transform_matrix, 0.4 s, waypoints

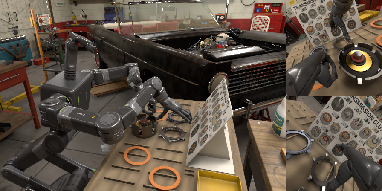R 627 -81 97, 0 0 -100, 100 -4 0, 96, tips 15 -33 110, 21 127 109, 4 128 110, -12 127 107, -29 118 91. L 490 35 62, -6 -30 -95, -98 18 0, 0, tips 17 -40 106, 19 -50 107, 7 -44 68, -10 -41 60, -21 -41 55. Base. Camera 589 -1014 642, -11 91 -40, 99 11 -3
right matrix: 0.038 0.999 -0.001 0.627 0.999 -0.038 -0.002 -0.081 -0.002 -0.001 -1.000 0.097; gripper: 0.096; thumb: 0.015 -0.033 0.110; index: 0.021 0.127 0.109; middle: 0.004 0.128 0.110; ring: -0.012 0.127 0.107; little: -0.029 0.118 0.091
left matrix: -0.168 -0.984 -0.056 0.490 -0.937 0.177 -0.300 0.035 0.306 0.002 -0.952 0.062; gripper: 0.000; thumb: 0.017 -0.040 0.106; index: 0.019 -0.050 0.107; middle: 0.007 -0.044 0.068; ring: -0.010 -0.041 0.060; little: -0.021 -0.041 0.055
base: 0.000 0.000 0.000

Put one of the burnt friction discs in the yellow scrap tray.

right matrix: 0.037 0.999 -0.001 0.628 0.999 -0.038 -0.002 -0.081 -0.002 -0.001 -1.000 0.089; thumb: 0.015 -0.029 0.113; index: 0.021 0.121 0.114; middle: 0.004 0.122 0.116; ring: -0.012 0.122 0.112; little: -0.028 0.118 0.091
left matrix: -0.172 -0.984 -0.045 0.490 -0.941 0.178 -0.289 0.035 0.293 -0.007 -0.956 0.062; thumb: 0.018 -0.042 0.105; index: 0.019 -0.049 0.106; middle: 0.007 -0.044 0.069; ring: -0.010 -0.041 0.061; little: -0.021 -0.040 0.055
